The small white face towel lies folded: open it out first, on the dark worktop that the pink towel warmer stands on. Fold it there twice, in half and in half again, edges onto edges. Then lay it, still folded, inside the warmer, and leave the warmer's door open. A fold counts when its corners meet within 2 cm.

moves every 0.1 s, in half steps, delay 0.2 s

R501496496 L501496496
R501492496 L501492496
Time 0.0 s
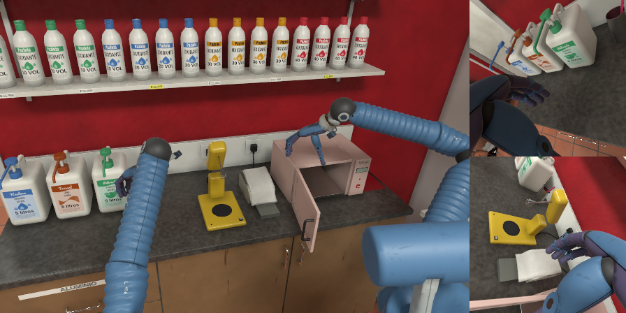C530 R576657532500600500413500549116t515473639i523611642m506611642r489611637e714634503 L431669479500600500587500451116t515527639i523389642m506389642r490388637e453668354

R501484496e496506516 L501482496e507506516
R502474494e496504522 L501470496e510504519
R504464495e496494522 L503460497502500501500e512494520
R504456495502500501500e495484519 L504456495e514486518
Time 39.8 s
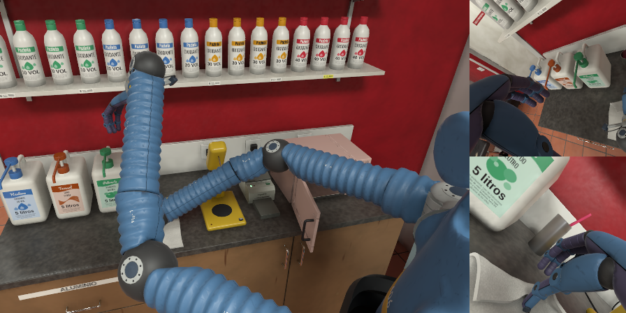C530 R424730535488587549479450584045t515512644i523572642m506572642r489572638e546636500 L431609479500600500587500451116t515527639i523389642m506389642r490388637e466628368

R500496500
R500496504t500498500
R498496510t500498500
R498496516
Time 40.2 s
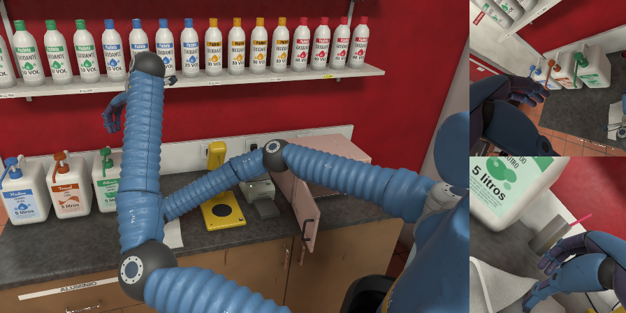C530 R424730536488587549479450584046t515511644i523572642m506572642r489572638e546637500 L431609479500600500587500451116t515527639i523389642m506389642r490388637e466628368

R496494520
R496492522
R496488522498500499500
R495472519484500496500
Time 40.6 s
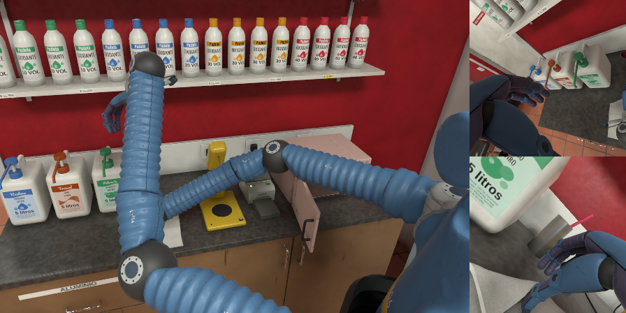C530 R423729541488587549479450584048t515509644i523572642m506572642r489572638e546637500 L431609479500600500587500451116t515527639i523389642m506389642r490388637e466628368

R497452518472500494500t500501500
R499440514464500493500e508476512
R500442506462500492500t500501500e504478506
R500444500462500492500t500501500
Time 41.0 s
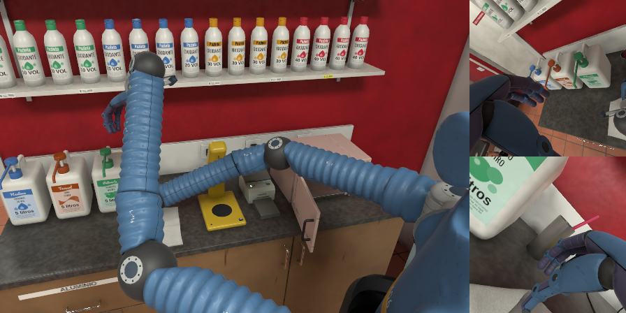C530 R422724544492593536477463590047t515509644i523572642m506572642r489572638e547635502 L431609479500600500587500451116t515527639i523389642m506389642r490388637e466628368

R501450496462500492500
R501454492464500493500
R502458490466500493500
R501466492474498494500
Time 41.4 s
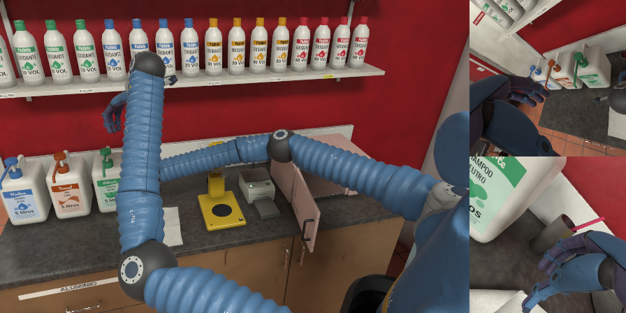C530 R422713542498600507476493597046t515511644i523572642m506572642r489572638e550629505 L431609479500600500587500451116t515527639i523389642m506389642r490388637e466628368

R502476494484500496500
R504486495493500497500
hold
hold
